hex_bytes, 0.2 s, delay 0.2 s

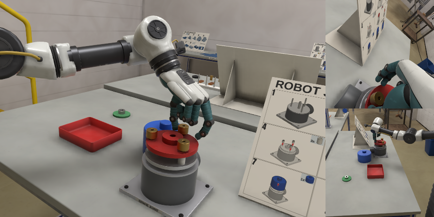R 76 239 554, 0 100 0, 84 0 -54, 47, tips 15 16 124, 24 78 125, 7 78 125, -10 40 66, -21 39 59. Base. Camera 387, 3 33 94, 100 -8 0

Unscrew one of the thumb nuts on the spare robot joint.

8018147FE800800800827800800800800800800800800800800800800800800800800800800
